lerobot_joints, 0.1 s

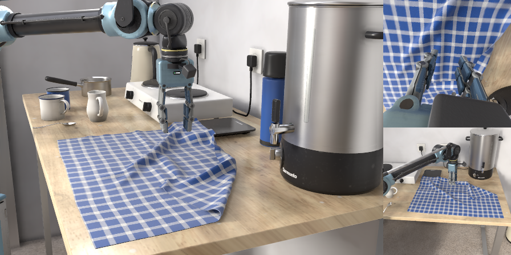R joints -3 37 86 1 89 -121, 1102 51 985, 0 2 -100, 82 57 1, 46. Camera 1556 -954 1273, -37 89 -26, 93 38 0
{"j1.pos": -3.2, "j2.pos": 37.2, "j3.pos": 85.5, "j4.pos": 1.0, "j5.pos": 89.2, "j6.pos": -121.4, "grip.pos": 38}

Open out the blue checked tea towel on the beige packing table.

{"j1.pos": 0.9, "j2.pos": 39.3, "j3.pos": 85.0, "j4.pos": 0.6, "j5.pos": 89.3, "j6.pos": -116.0, "grip.pos": 38}
